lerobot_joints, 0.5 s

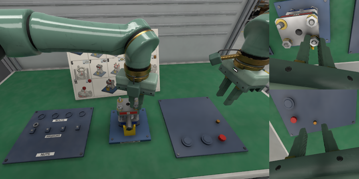R joints 126 59 -105 110 -113 112 -82, 469 -295 142, 0 0 -100, 100 8 0, 30. L joints 120 10 -101 94 -102 99 35, 461 -7 116, -1 1 -100, -27 -96 -1, 17. Torso joints 256. Base. Camera 185 0 430, 75 0 -67, 0 -100 0
{"right_j1.pos": 125.8, "right_j2.pos": 59.3, "right_j3.pos": -105.2, "right_j4.pos": 110.2, "right_j5.pos": -112.7, "right_j6.pos": 111.7, "right_j7.pos": -81.5, "right_grip.pos": 27, "left_j1.pos": 119.5, "left_j2.pos": 10.2, "left_j3.pos": -101.0, "left_j4.pos": 94.0, "left_j5.pos": -102.4, "left_j6.pos": 98.8, "left_j7.pos": 34.9, "left_grip.pos": 15, "t1.pos": 256.0, "forward.pos": 0.0, "left.pos": 0.0, "turn_left.pos": 0.0}

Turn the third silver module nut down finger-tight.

{"right_j1.pos": 125.8, "right_j2.pos": 59.3, "right_j3.pos": -105.2, "right_j4.pos": 110.3, "right_j5.pos": -112.7, "right_j6.pos": 111.7, "right_j7.pos": -81.5, "right_grip.pos": 27, "left_j1.pos": 119.6, "left_j2.pos": 10.4, "left_j3.pos": -100.9, "left_j4.pos": 94.2, "left_j5.pos": -102.4, "left_j6.pos": 98.8, "left_j7.pos": 34.9, "left_grip.pos": 10, "t1.pos": 256.1, "forward.pos": -0.1, "left.pos": 0.0, "turn_left.pos": 0.0}
